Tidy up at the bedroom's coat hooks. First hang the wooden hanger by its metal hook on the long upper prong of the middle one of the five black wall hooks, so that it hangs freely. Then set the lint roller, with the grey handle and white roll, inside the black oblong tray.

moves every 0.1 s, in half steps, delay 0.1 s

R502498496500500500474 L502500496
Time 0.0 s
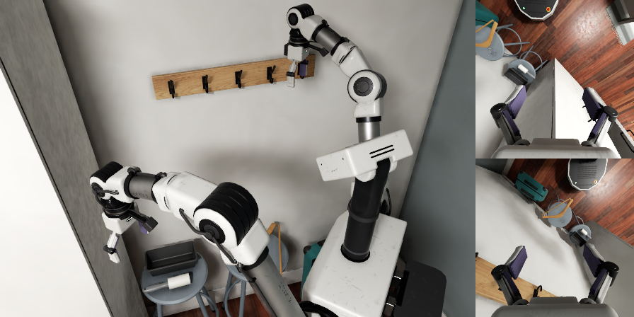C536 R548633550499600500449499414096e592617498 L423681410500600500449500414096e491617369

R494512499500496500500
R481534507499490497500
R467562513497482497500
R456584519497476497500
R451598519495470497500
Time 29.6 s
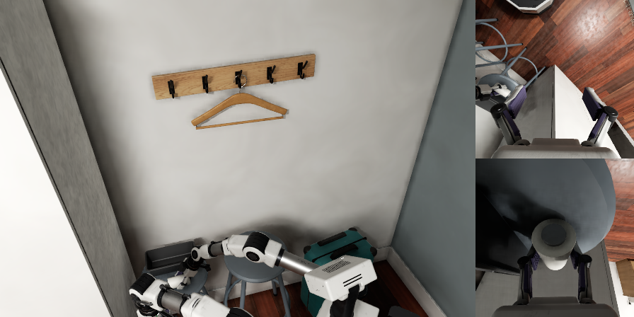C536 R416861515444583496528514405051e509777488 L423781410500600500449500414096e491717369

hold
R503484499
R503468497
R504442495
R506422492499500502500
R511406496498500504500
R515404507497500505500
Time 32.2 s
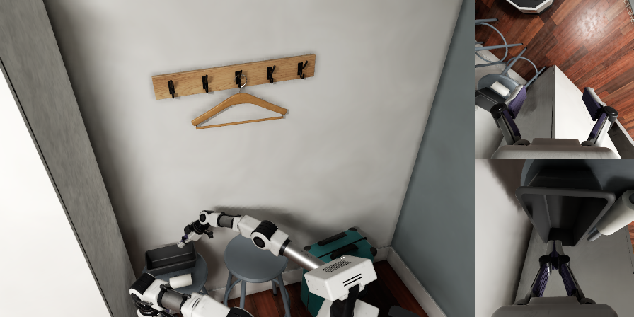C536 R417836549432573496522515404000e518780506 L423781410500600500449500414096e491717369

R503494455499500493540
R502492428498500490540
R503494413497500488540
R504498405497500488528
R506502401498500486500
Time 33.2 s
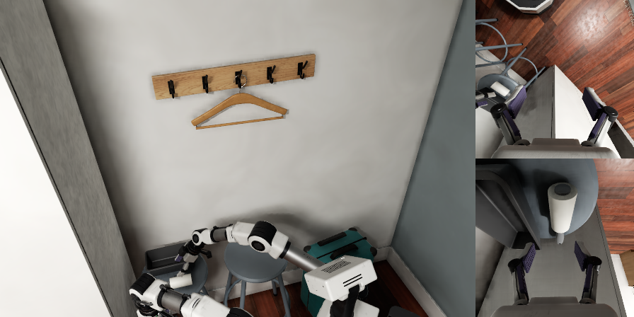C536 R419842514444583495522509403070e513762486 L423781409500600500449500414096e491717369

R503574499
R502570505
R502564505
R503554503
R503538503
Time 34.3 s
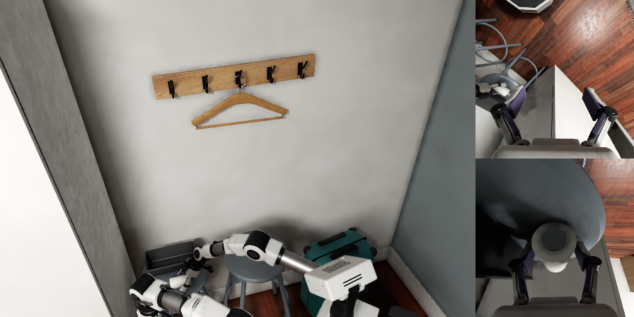C536 R418862515445583494523508403070e509775489 L423781410500600500449500414096e491717369

R503498499500500500460
R503498499500500500460
R503498499500500500460
R503498499500500500490
R503498499500500500490
R503498499500500500490
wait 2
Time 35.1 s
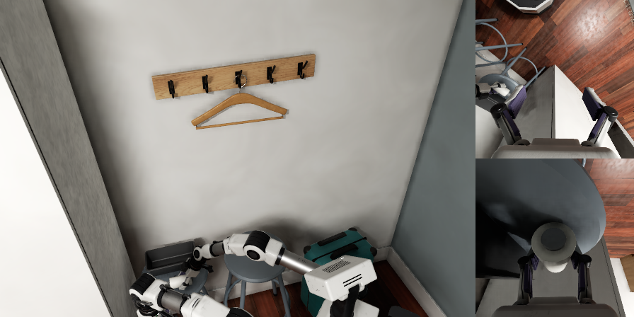C536 R418862515445583494523508403050e509775489 L423781410500600500449500414096e491717369

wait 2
R503486499
R503472499
R502450496
R504432495
R505414498499498502500
R506404505498498504500
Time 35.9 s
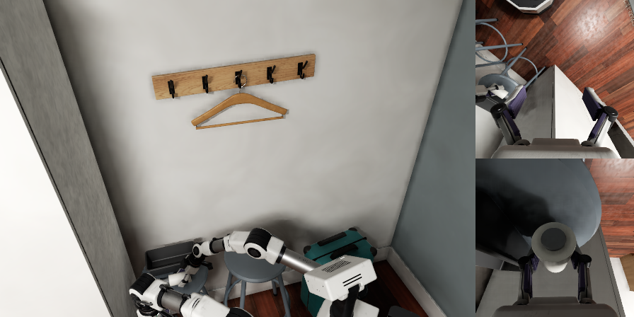C536 R419850514445583494523509403050e511767487 L423781410500600500449500414096e491717369

R505412537497500507500
R502426572498502510500
R498452598499502513500
R496474608500502513500
R494496603500502513500
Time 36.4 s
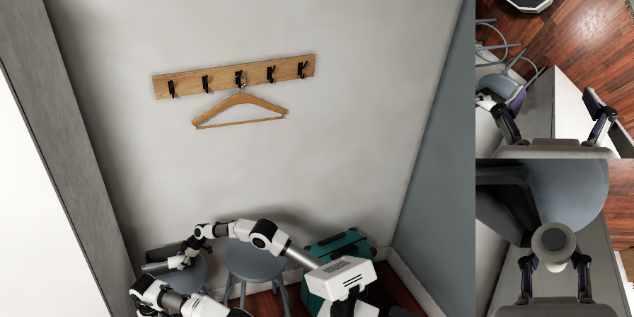C536 R418835529439579493522508403050e516767497 L423781410500600500449500414096e491717369

R495504592500504513500
R497508569501504512500
R500506548502504510500
R501502527
R502500514
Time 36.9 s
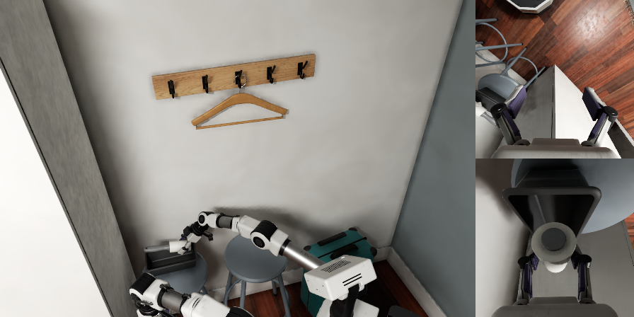C536 R417837548433574495519510402050e517780506 L423781410500600500449500414096e492717369

R502498505501500503500
R503500499
hold
hold
hold
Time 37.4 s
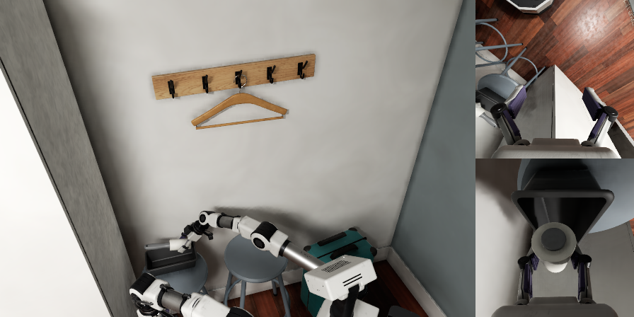C536 R417837549432573495519511402050e517782507 L423781410500600500449500414096e492717369

hold
hold
R504496495
hold
R504496495
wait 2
R504518495
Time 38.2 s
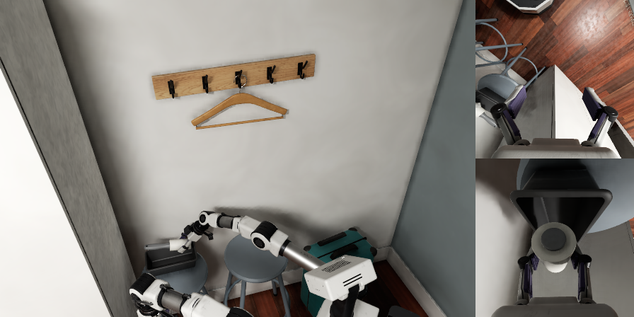C536 R417837548432573495519511402050e517781506 L423781410500600500449500414096e491717369

R505538494500498500500
R505556494
R504554495
R504550495
R503544497500500500500
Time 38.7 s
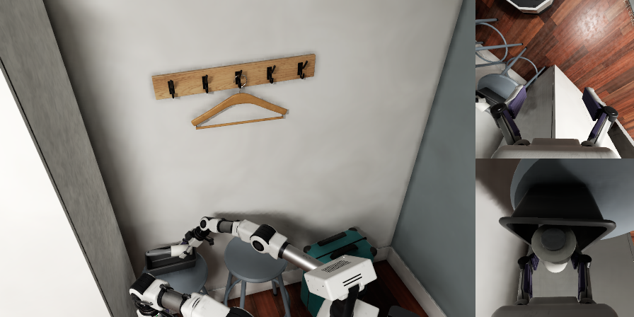C536 R417849548432573494520511403050e516787507 L423781410500600500449500414096e491717369

R503542497
R503542497
R502536496
R504530495
R504516495
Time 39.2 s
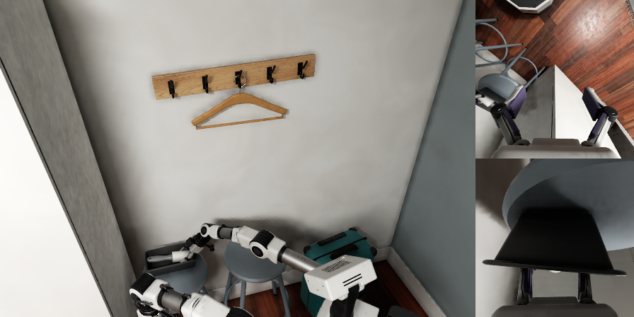C536 R417859548433574494520511403050e516796507 L423781410500600500449500414096e492717369

hold
hold
hold
R503500497500500500515
R503498497500500500509
hold
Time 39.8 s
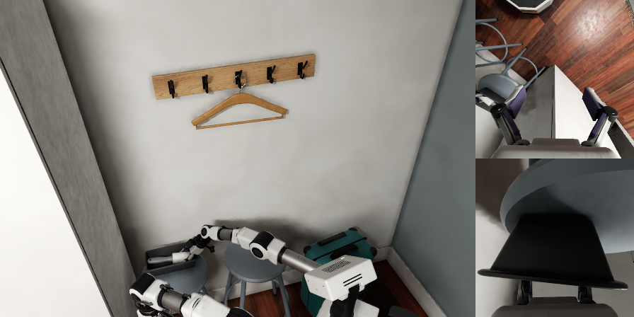C536 R417860548433574494520511403059e516797507 L423781410500600500449500414096e491717369

R503496497
R505494498
R510484498
R519468498
R526454497
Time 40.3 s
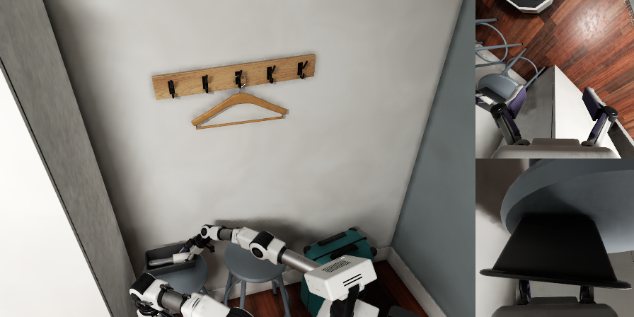C536 R417858548433574494520511403059e516792507 L423781410500600500449500414096e491717369

R530444496
R535432496
R541420497
R546408497
R548406496
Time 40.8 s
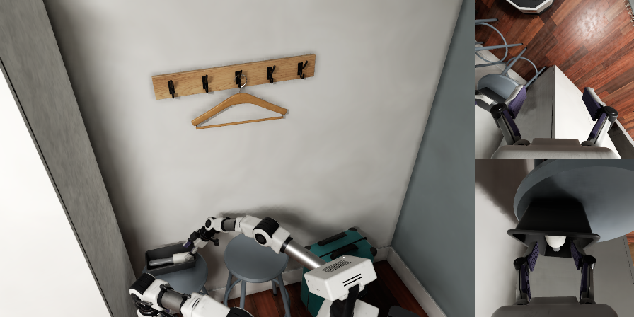C536 R425843548432573495520511403059e522769508 L423781410500600500449500414096e491717369

R541418497
R530440496
R517468497
hold
R503496499
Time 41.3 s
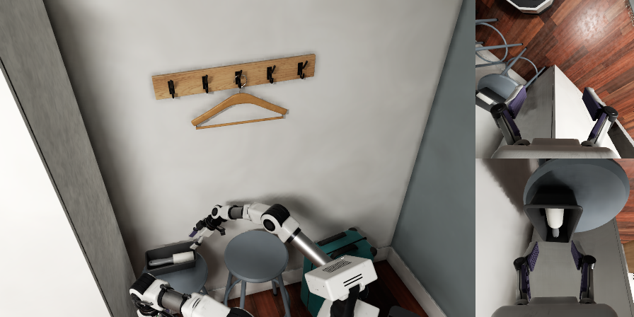C536 R433829547433574494520511403059e528758507 L423781410500600500449500414096e491717369

hold
hold
hold
hold
R500498500
hold
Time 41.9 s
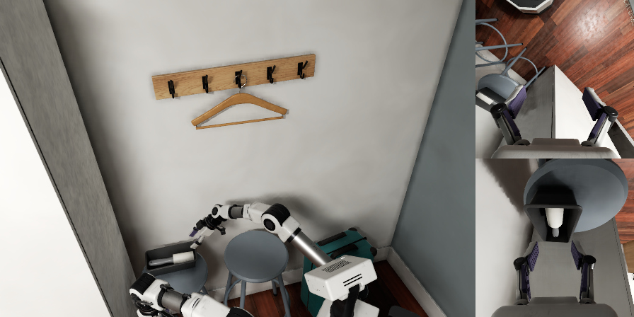C536 R432828547433574494520511403059e528758507 L423781410500600500449500414096e491717369

hold
hold
hold
hold
hold
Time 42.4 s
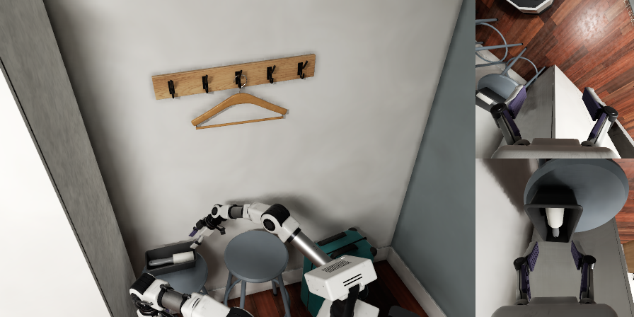C536 R432828547433574494520511403059e528758507 L423781410500600500449500414096e491717369

hold
hold
hold
hold
hold
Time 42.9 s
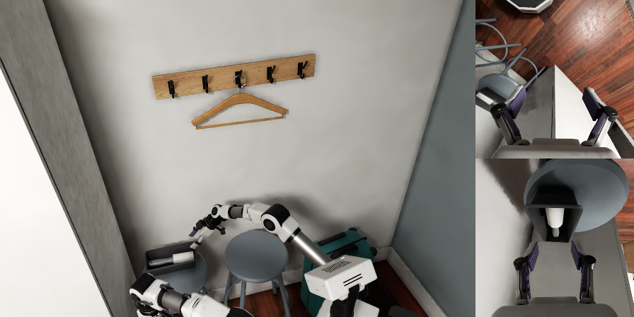C536 R432828547433574494520511403059e528758507 L423781410500600500449500414096e491717369

done
